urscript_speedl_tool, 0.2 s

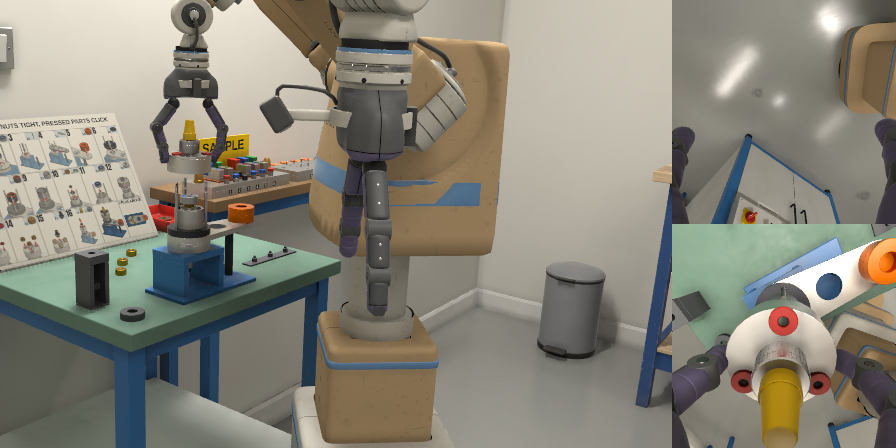R -242 221 1342, 0 100 1, 91 0 42, 69, tips 0 -45 146, 0 41 147. L 31 188 617, 0 100 0, -13 0 99, 126, tips 0 75 146, 0 -74 147. Base. Camera 473, 1 24 97, 100 -5 0

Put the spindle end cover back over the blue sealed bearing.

speedl(in_tool([0.003, -0.003, 0.032, 0.00, 0.00, 0.00]), a=5) # right
rq_move(145) # right
set_thumb([0.000, 0.000, 0.000]) # right
set_index([0.000, 0.000, 0.000]) # right
speedl(in_tool([0.002, 0.006, -0.003, 0.00, 0.00, 0.00]), a=5) # left
rq_move(0) # left
set_thumb([0.000, 0.000, 0.000]) # left
set_index([0.000, 0.000, 0.000]) # left
set_base([0.000, 0.000, 0.00])
